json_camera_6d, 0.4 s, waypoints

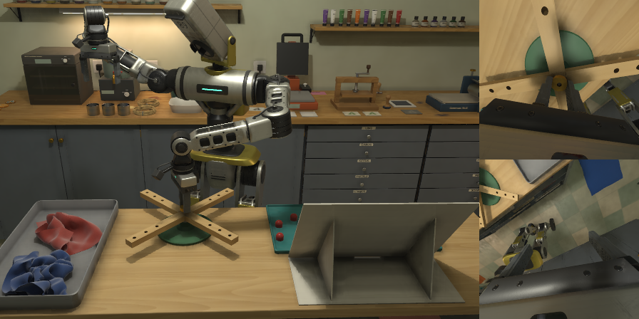R -475 -278 1490, -1 92 40, -97 -12 23, 110. L -169 144 1338, 0 91 40, -42 -37 83, 27. Base. Camera 761, 1 -91 -40
{"right": {"position": [-0.475, -0.278, 1.490], "rotation": [-0.259, 0.386, -0.885, -0.966, -0.115, 0.233], "gripper": 0.110}, "left": {"position": [-0.169, 0.144, 1.338], "rotation": [-0.907, 0.170, -0.385, -0.421, -0.368, 0.829], "gripper": 0.027}, "base": [0.000, 0.000, 0.000]}

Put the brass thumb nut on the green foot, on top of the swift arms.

{"right": {"position": [-0.475, -0.278, 1.490], "rotation": [-0.259, 0.386, -0.885, -0.966, -0.115, 0.233], "gripper": 0.110}, "left": {"position": [-0.169, 0.144, 1.338], "rotation": [-0.907, 0.169, -0.385, -0.421, -0.367, 0.829], "gripper": 0.042}, "base": [0.000, 0.000, 0.000]}
